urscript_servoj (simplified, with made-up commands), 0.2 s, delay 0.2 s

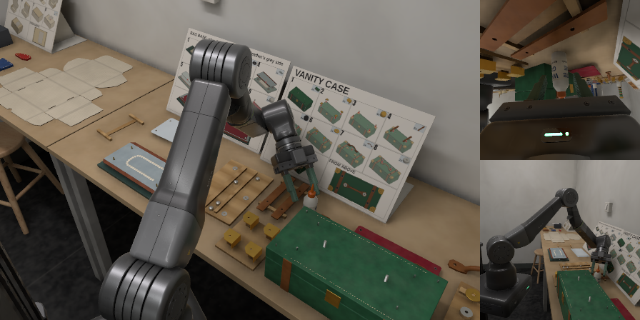R joints -41 61 71 -32 91 150, 536 181 68, -10 -78 -61, 99 -12 0, 53. Torso joints 426. Base. Camera 8 -428 834, 37 68 -64, 88 -48 0
servoj([-0.7098, 1.0604, 1.2464, -0.5606, 1.5895, 2.6232])
rq_move(132)
set_torso([0.426])
set_base([0.000, 0.000, 0.0000])

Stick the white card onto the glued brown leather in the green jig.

servoj([-0.7232, 1.0599, 1.2110, -0.5508, 1.6262, 2.6132])
